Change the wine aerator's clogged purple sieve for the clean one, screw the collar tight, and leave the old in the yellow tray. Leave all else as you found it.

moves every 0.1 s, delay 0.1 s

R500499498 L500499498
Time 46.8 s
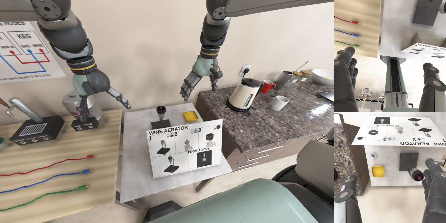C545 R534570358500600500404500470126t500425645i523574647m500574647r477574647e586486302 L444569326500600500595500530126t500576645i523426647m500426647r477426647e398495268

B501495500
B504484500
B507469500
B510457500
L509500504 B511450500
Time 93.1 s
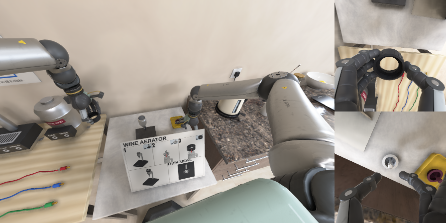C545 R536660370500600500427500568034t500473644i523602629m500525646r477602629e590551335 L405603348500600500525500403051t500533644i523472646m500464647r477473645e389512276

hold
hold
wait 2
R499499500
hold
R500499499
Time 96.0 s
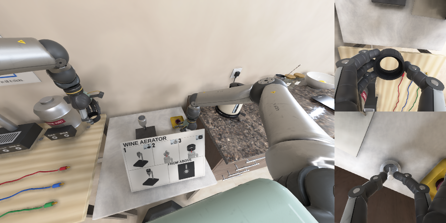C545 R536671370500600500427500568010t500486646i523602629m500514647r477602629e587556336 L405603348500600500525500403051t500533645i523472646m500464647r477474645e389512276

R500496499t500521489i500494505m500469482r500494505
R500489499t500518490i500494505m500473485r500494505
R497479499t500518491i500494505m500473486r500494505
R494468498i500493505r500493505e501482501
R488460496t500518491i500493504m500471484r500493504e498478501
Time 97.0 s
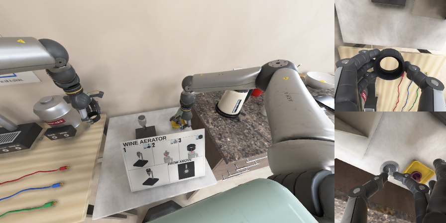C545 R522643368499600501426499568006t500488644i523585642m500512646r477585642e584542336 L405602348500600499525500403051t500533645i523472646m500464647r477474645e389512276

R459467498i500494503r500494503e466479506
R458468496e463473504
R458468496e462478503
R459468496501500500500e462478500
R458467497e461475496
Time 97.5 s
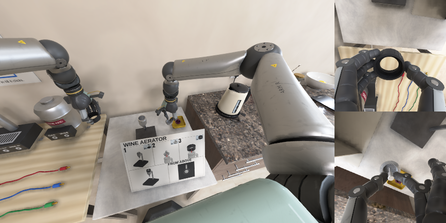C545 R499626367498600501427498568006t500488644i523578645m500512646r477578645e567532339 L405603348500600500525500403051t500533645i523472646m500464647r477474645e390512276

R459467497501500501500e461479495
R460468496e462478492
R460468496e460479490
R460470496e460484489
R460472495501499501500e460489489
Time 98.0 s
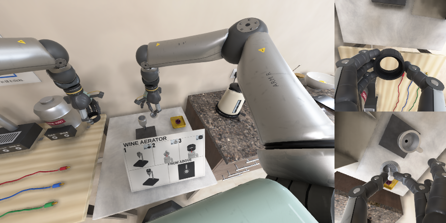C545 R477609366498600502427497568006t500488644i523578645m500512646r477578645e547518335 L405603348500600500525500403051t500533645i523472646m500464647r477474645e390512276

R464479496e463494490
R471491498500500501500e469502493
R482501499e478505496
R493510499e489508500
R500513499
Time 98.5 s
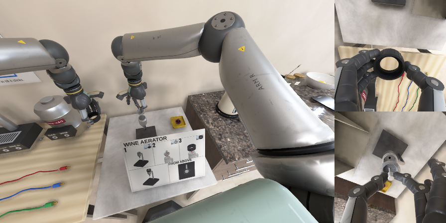C545 R461603365497600503426496567006t500488644i523578645m500512646r477578645e531515330 L405603348500600500525500403051t500533645i523472646m500464647r477474645e390512276

R502513499
R502508499
R501506499
R501504499
hold
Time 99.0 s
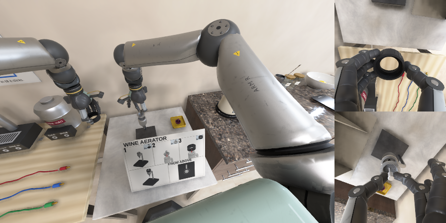C545 R461609365497600503426496567006t500488644i523578645m500512646r477578645e530519331 L405603347500600500525500403051t500533645i523472646m500464647r477474645e390512276

hold
hold
hold
hold
R502499499
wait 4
R501501498
R501503498
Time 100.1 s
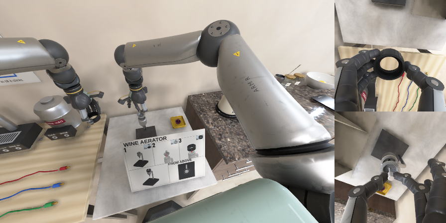C545 R461609365497600503426496567006t500488644i523578645m500512646r477578645e530519331 L405603348500600500525500403051t500533645i523472646m500464647r477474645e390512276

R501503498
R502503499
R502504499
R501504499
R501504499
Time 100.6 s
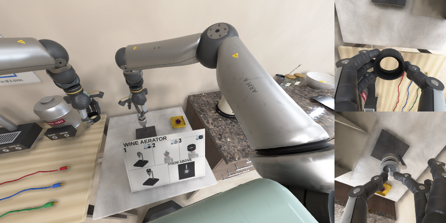C545 R461611364496600503426496567006t500488644i523578645m500512646r477578645e530520332 L405603348500600500525500403051t500533645i523472646m500464647r477474645e390512276

R501503498
R501503498
R501503499
R501504499
R502505499
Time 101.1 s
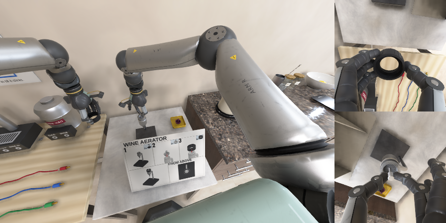C545 R461614364497600503426496567006t500488644i523578645m500512646r477578645e530522332 L405603348500600500525500403051t500533645i523472646m500464647r477474645e390512276

R502505499
R502503499
hold
hold
hold
Rt500509496m500484493
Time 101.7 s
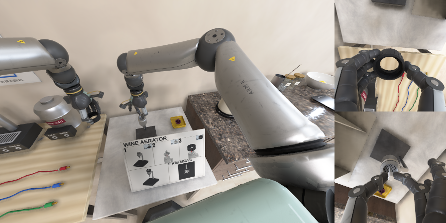C545 R461616364496600503426496567006t500488644i523578645m500512646r477578645e530523333 L405603347500600500525500403051t500533645i523472646m500464647r477474645e390512276

R501498499t500501500m500499500
Rt500499500m500501500
hold
Rt500499499m500500499
Rm500500499
Rt500495500i500502499m500504500r500502499
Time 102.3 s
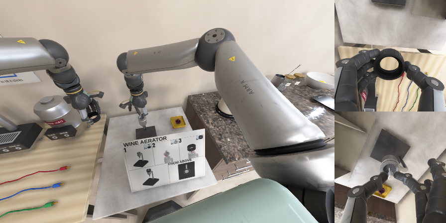C545 R461615364496600503426496567011t500486645i523578645m500515647r477578645e530523333 L405603347500600500525500403051t500533645i523472646m500464647r477474645e390512276

R501498499t500489500i500513493m500509500r500513493
R501491499t500487500i500517491m500511500r500517491
R502483499t500490500i500518489m500507500r500518489 L503499499
R509476501t500495500i500512491r500512491 L512499502
R519473504 L524499505
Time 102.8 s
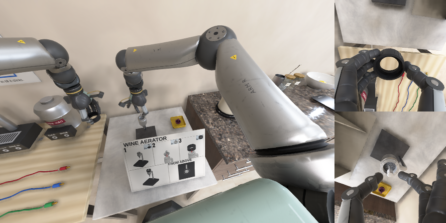C545 R461612364496600503426496567031t500475644i523594637m500524646r477594637e530521332 L405603348500600500525500403051t500533645i523472646m500464647r477474645e390512276

R533477509i500504497r500504497e524486500 L537499509
R543485511i500503497r500503497e531489502 L546500512
R547492512e534493502 L551500512
R547495513i500504497r500504497 L553499513
R546496513 L553499513
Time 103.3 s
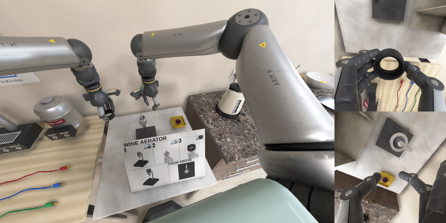C545 R478602370496600503426495567033t500474644i523596635m500525646r477596635e545514332 L424603353499600499525500403051t500533645i523472646m500464647r477474645e400512284

R545497513i500504497r500504497 L552499514e539504521
R545497512i500504497r500504497 L550499515e543504520
R545497511i500504496r500504496 L547499515e544506518
R541498510 L541498512
R535499509i500504496r500504496 L533498509
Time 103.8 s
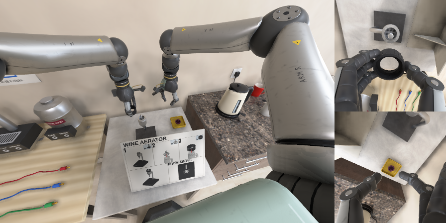C545 R502601377496600503426495567033t500474644i523599632m500525646r477599632e564513332 L451603362499600499525499403051t500533645i523472646m500464647r477474645e420515295

R526499506i500503498r500503498 L518504504501500499500
R519499504 L505509500
R509498501i500504496r500504496 L497510498
Ri500502498r500502498 L497508497
R499499499 L499506497
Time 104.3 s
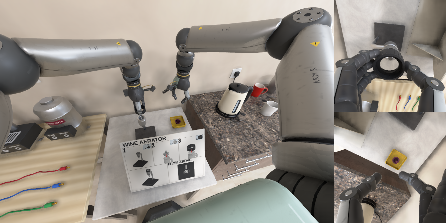C545 R515601381496600503426495567033t500474644i523601630m500525646r477601630e573514331 L460606365500600500525500403051t500533645i523472646m500464647r477474645e427518298

L501504498
hold
hold
hold
hold
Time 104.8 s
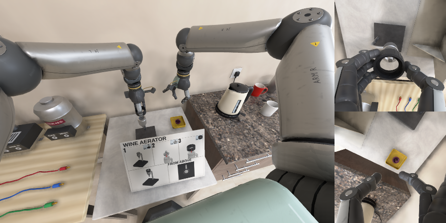C545 R515601381496600503426496567033t500474644i523603629m500525646r477603629e573514331 L461608365500600500525500403051t500533645i523472646m500464647r477474645e427519299

hold
R499499498 L499499498
R498499498 L498499497
R497499498 L497499497
hold
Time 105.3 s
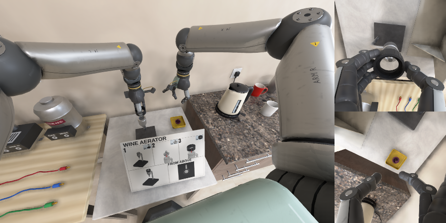C545 R515601381496600503426496567033t500474644i523603629m500525646r477603629e573514331 L460608365500600500525500403051t500533645i523472646m500464647r477474645e427519299

hold
hold
R500499498 L499506497
L499514496
L498517497
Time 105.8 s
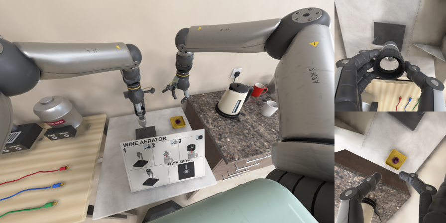C545 R515601381496600503426496567033t500474644i523603629m500525646r477603629e572514331 L460609364500600500525500403051t500533645i523472646m500464647r477474645e426519299

L498516498
L498513498
L499510498
L499507498
L499505498
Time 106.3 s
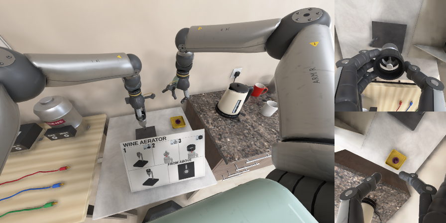C545 R515601381496600503426496567033t500474644i523603629m500525646r477603629e573514331 L460617364500600500525500403051t500533645i523472646m500464647r477474645e424524300

L499504498
L499504498e505501501
Re495498500 Le505500501
hold
hold
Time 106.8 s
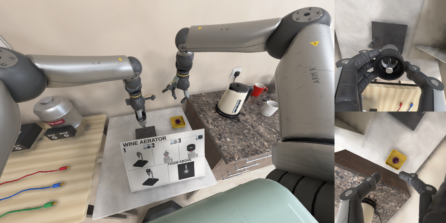C545 R515601381496600503426495567033t500474644i523603629m500525646r477603629e572513331 L460619364500600500525500403051t500533645i523473646m500464647r477474645e424524300

hold
L498502498500512500500
L498502498500523500500
L498502498499527500500
L499502498499531500500
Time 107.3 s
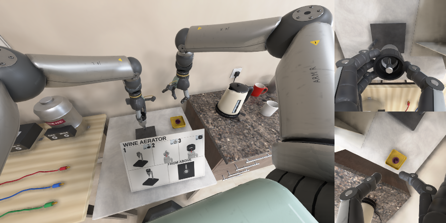C545 R515601381496600503426496567033t500474644i523603629m500525646r477603629e572513331 L460619364500600501509501400051t500533645i523473646m500465647r477474645e425523300

L499502497500541500500e510492499
L499502497500550500500
L499502497499555500500e508497500
L500502497499556500500e504503502
L500503497500557500500e503504503
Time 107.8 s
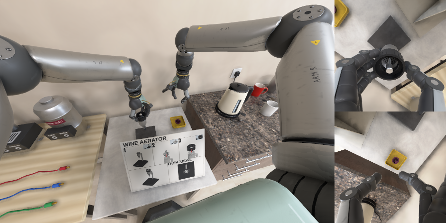C545 R515601381496600503426496567033t500474644i523603629m500525646r477603629e572513330 L459619364500600500436500423051t500533645i523473646m500464647r477474645e428519299

L500503496500556500500e503504503
L500502496499556500500e503506503
L500503496499557500500e504504502
L500503496500556500500e504502502
L500502495500556501500t500475493i500511497m500519497e504503502
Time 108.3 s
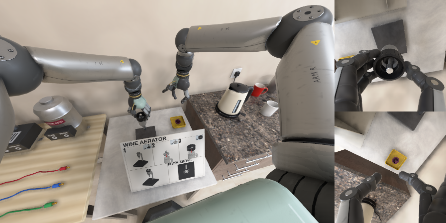C545 R515601381496600503426496567033t500474644i523603629m500525646r477603629e572513330 L460619364500600500402500518051t500533645i523473646m500465647r477474645e428519299

L500503495500557501500e504503502
L500503495499557500500e503505503
L500503495499556500500e503505503
L499503495499556500500e502505502
L499503495500556500500e502504502
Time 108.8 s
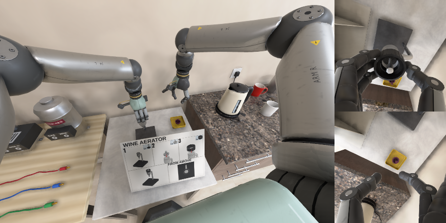C545 R515601381496600503426496567033t500474644i523603629m500525646r477603629e572513330 L460620364500600500466500594051t500534645i523474645m500465647r477475645e428519299

L499503495500556500500i500509498m500517497r500509497e502504502
L498503495500556500500e502504502
L498503496500556501500e502506503
L498503496500556501500e503505503
L498502496499557500500e503503502
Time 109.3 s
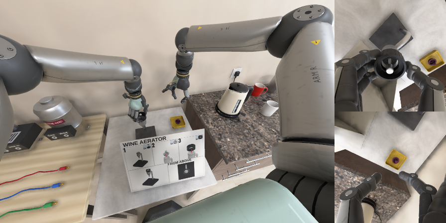C545 R515601381496600503426495567033t500474644i523603629m500525646r477603629e572513330 L460619364500600500564500577051t500534645i523474645m500466647r477475645e428519299

L498502496499556500500e503503502
L498502496500556500500t500473492m500518497e501504502
L498502497500556500500e504500501
L498502497499554500500
L498502497500545500500
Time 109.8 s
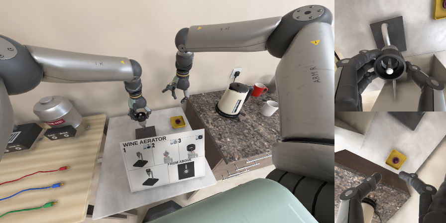C545 R515601381496600503426496567033t500474644i523603629m500525646r477603629e572513330 L460620364500600500599500484051t500534645i523473645m500465647r477475645e429518299

L498502497500533500500
L498502497500519500500
hold
hold
L498500497499500500500t500480495i500508498m500514498r500507498
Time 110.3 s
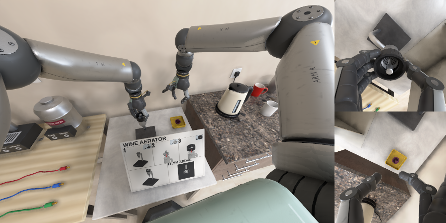C545 R515601381496600503426496567033t500474644i523603629m500525646r477603629e572513331 L460620364500600500578500437051t500534645i523473645m500465647r477475645e431515298

L499499497t500493499i500503500m500505500r500502500
Lt500501500i500499500m500499500r500499500
hold
Lt500501500i500499500m500499500r500499500
L499499497500498500500i500499500
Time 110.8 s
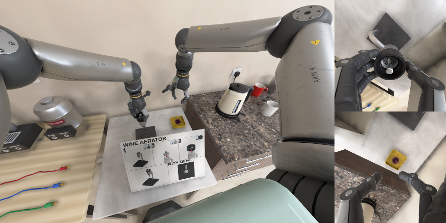C545 R515601381496600503426496567033t500474644i523603629m500525646r477603629e572513330 L460620364500600500578500437055t500536645i523471646m500463647r477473645e431515297

L499499498500486500500t500503500i500498500m500497500r500497500
L499499498500471500500t500507500i500491500m500493500r500490501
L499499498500458500500t500509499i500487500m500492499r500488501
L499499498500449500500t500506499i500490500m500495499r500489501
L499499499500445500500t500502500m500500499
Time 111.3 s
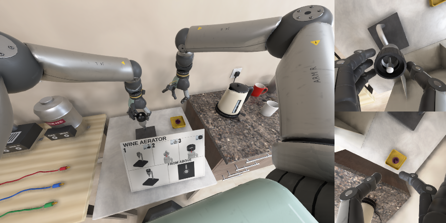C545 R515601381496600503426496567033t500474644i523603629m500525646r477603629e572513330 L460620364500600499598500481067t500542645i523462646m500457647r477464646e429517298

L500500499500444500500i500499500m500502500
L500500498500445500500m500503500
L500499497500446501500
L499499498500444501500
L499499499500445500500e500510503
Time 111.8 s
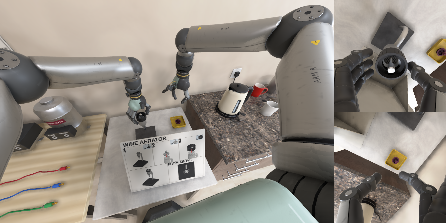C545 R515601381496600503426496567033t500474644i523603629m500525646r477603629e572513330 L460620364500600499565500576067t500543645i523459646m500459646r477460646e425525301

L499499499500445500500e502506502
L499499499500444501500e503503501
L499500498500444500500e503501501
L500499498501445500500e502499500
L499499498500445500500e501503501
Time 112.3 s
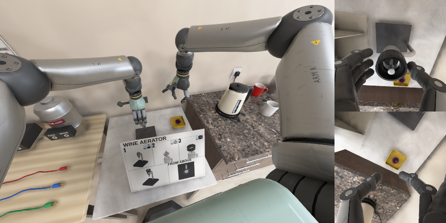C545 R515601381496600503426496567033t500474644i523603629m500525646r477603629e572513330 L460620364500600500467500594066t500543645i523459646m500459646r477460646e424527301

L499499498500445500500e503503502
L499499498500445500500e503501501
L500499498500445500500e503501501
L499499498500444500500e503501501
L499500498500444500500e503504502
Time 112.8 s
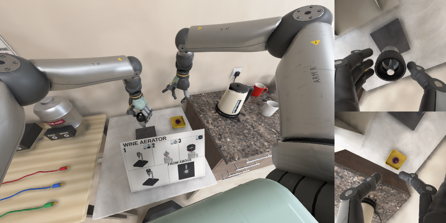C545 R515601381496600503426496567033t500474644i523603629m500525646r477603629e572513330 L460620364500600500402500520066t500543645i523459646m500459646r477460646e424527301

L499500498500445500500e501504501
L499499498500445500500e502502501
L499499498500445500500e504500501
L500499498500444500500e503504502
L500499499500444500500e503504502
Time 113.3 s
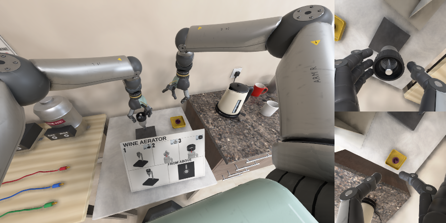C545 R515601381496600503426496567033t500474644i523603629m500525646r477603629e572513330 L460619364500600500433500426066t500543645i523459646m500459646r477460646e424527301

L499499499500446500500e503501501
L499499498500453500500
L500499498501464500500e501505502
L499500498500480500500
L499499498500493500500
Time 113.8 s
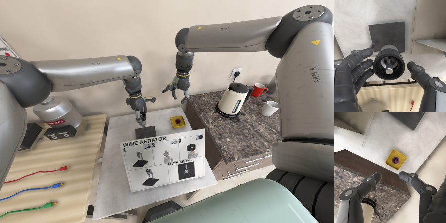C545 R515601381496600503426496567033t500474644i523603629m500525646r477603629e572513330 L460619364500600500511500401066t500543645i523459646m500459646r477460646e423528301

hold
hold
L499500499t500498500i500502500m500502500r500502500
L500501500t500495500i500505500m500505500r500505500
L500500500t500491500i500509500m500509500r500509500
Lt500489500i500511500m500511500r500511500
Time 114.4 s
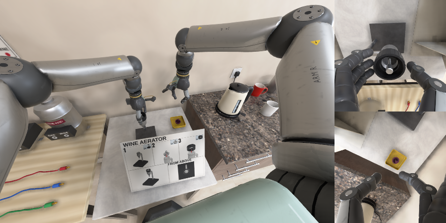C545 R515601381496600503426496567033t500474644i523603629m500525646r477603629e572513330 L460620364500600500513500401064t500542645i523460646m500460646r477461646e424529302

Lt500497499i500501500m500502500r500501500
L499499498500502500500t500489498i500503500m500505500r500504500
L499500498500513500500t500479495i500507499m500511498r500507499
L499500498500526500500t500473492i500512498m500515497r500512498
L499499499501540500500m500516497
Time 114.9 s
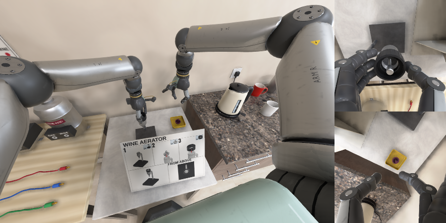C545 R515601381496600503426496567033t500474644i523603629m500525646r477603629e572513330 L460620364500600499505499400052t500534645i523469646m500464647r477470646e424528302

L500499500500550500500t500472491i500512498m500522495r500513497e508490498
L500499500500555500500m500523495
L500499500500557500500r500512497e511486497
L500499499500557499500
L500499499500555500500
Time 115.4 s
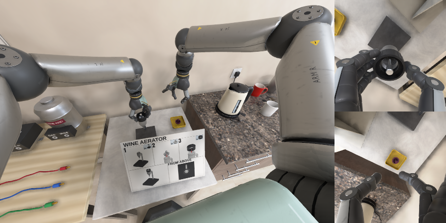C545 R515601381496600503426496567033t500474644i523603629m500525646r477603629e572513331 L460620364500600500425500434051t500533644i523473646m500465647r477473646e427522300

L500499499500555500500e506499500
L501499498500555500500e502505502
L501499498500556500500e502504502
L501500498500556500500e504501501
L501499497500556500500e503501501
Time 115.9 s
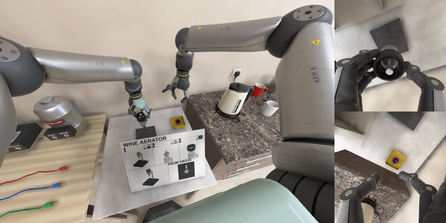C545 R515601381496600503426496567033t500474644i523603629m500525646r477603629e572513330 L460620364500600500405500531050t500533644i523473646m500465647r477473646e428520299

L500499497500555500500t500474492i500509498m500521496r500510498e502504502
L500500497500556500500e502504502
L500499496500556500500e503501501
L500500496500555500500e503502502
L499500496500556500500e502503502
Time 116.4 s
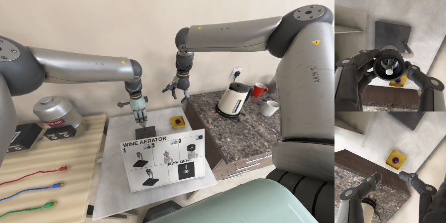C545 R515601381496600503426496567033t500474644i523603629m500525646r477603629e572513330 L460620364500600500480500598051t500533645i523473646m500465647r477473646e429519299

L499500496500555500500e502504502
L498500496499555500500e502503501
L498500497499555500500e502504502
L498499497500555500500e502503502
L498499497500555500500e502502501
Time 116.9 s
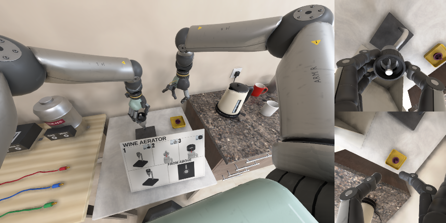C545 R515601381496600503426496567033t500474644i523603629m500525646r477603629e572513330 L460620364500600499575500567051t500533645i523473646m500465647r477473646e429519299

L497499497500556500500e502502501
L497499497500556500500e501503501
L497499498500554500500
L497499498500544500500
L498499498500533500500
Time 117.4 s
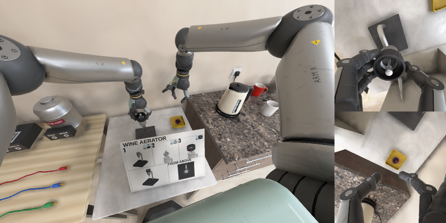C545 R515601381496600503426496567033t500474644i523603629m500525646r477603629e572513330 L460620364500600500595500470051t500533645i523473646m500465647r477473646e429518299

L498499498500519500500
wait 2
Lt500481495i500507498m500516497r500507498
L498498499t500493499i500502500m500505500r500502500
Lt500501500i500499500m500499500r500499500
hold
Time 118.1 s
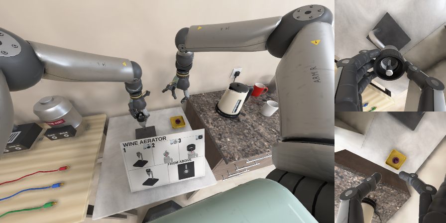C545 R515601381496600503426496567033t500474644i523603629m500525646r477603629e572513330 L460620364500600500581500442054t500535645i523472646m500464647r477472646e431516298

Li500499500m500499500r500499500
L499499498500497500500t500500499i500499500m500499500r500499500
L499499498500486500500t500502500i500497500m500497500r500497500
L499499499500473500500t500506500i500490500m500494500r500491500
L499499499500459500500t500509500i500486500m500493500r500488500
L499500498500449500500i500490500m500495500
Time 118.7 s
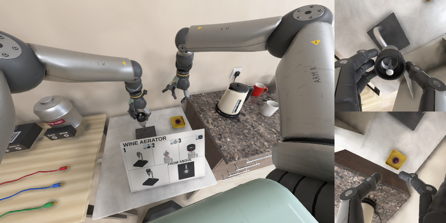C545 R515601381496600503426496567033t500474644i523603629m500525646r477603629e572513330 L460620365500600499594500467061t500539645i523467646m500460647r477467646e430517299

L499500498501445500500t500503500m500498499
L500499498500445500500m500501499
L499499498500445500500t500499500m500502499
L500500498500445500500m500502500
L499500498500445500500e499512504
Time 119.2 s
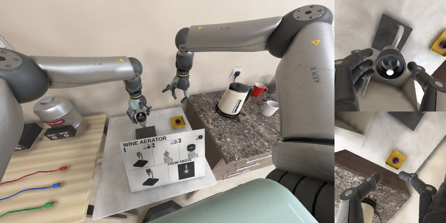C545 R515601381496600503426496567033t500474644i523603629m500525646r477603629e572513330 L460620364500600500577500564068t500544645i523459646m500458646r477460646e425525301

L499499498500444500500e502506503
L499499498500444501500e503502501
L500499497500445500500e503501501
L500499498500444500500e503503501
L499499498500445500500e503504502
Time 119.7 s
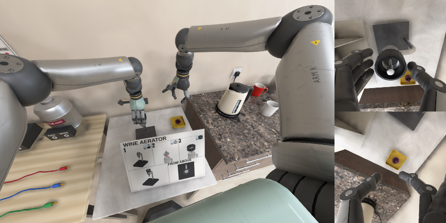C545 R515601381496600503426496567033t500474644i523603629m500525646r477603629e572513330 L460620364500600500483500599067t500543645i523459646m500459646r477459646e424527301

L499499498500445500500e503501501
L499499498500445500500e504500501
L500499498500444500500e503502501
L500499499500444500500e503502501
L499499499500444500500e503502501
